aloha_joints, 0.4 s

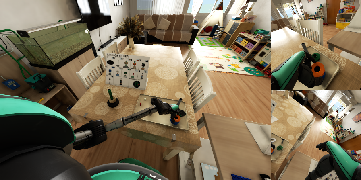R joints 8 111 17 112 101 -69 29, 444 -352 476, 0 0 -100, 100 0 0, 96, tips 15 -12 123, 21 106 124, 4 106 125, -13 107 122, -28 104 102. L joints 26 11 -48 87 22 -51 40, 475 -91 50, -9 -40 -91, -96 27 -2, 32, tips 15 -15 124, 15 -79 125, 6 -44 69, -9 -40 61, -21 -39 55. Torso joints 316. Base. Head 23 42. Camera 102 32 614, 64 29 -71, 39 -92 -2
[0.460, 0.199, -0.838, 1.526, 0.381, -0.883, 0.690, 0.33, 0.015, -0.015, 0.124, 0.015, -0.079, 0.125, 0.006, -0.044, 0.069, -0.009, -0.040, 0.061, -0.021, -0.039, 0.055, 0.144, 1.931, 0.305, 1.962, 1.757, -1.199, 0.508, 1.00, 0.015, -0.012, 0.123, 0.021, 0.106, 0.124, 0.004, 0.106, 0.125, -0.013, 0.107, 0.122, -0.028, 0.104, 0.102, 0.316, 0.000, 0.000, 0.000, 0.401, 0.733]

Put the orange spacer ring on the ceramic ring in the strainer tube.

[0.461, 0.202, -0.835, 1.539, 0.383, -0.893, 0.692, 0.18, 0.015, -0.023, 0.123, 0.015, -0.071, 0.125, 0.006, -0.044, 0.064, -0.010, -0.041, 0.057, -0.021, -0.040, 0.052, 0.144, 1.931, 0.305, 1.962, 1.757, -1.199, 0.508, 1.00, 0.015, -0.012, 0.123, 0.021, 0.106, 0.124, 0.004, 0.106, 0.125, -0.013, 0.107, 0.122, -0.028, 0.104, 0.102, 0.316, 0.000, 0.000, 0.000, 0.400, 0.733]
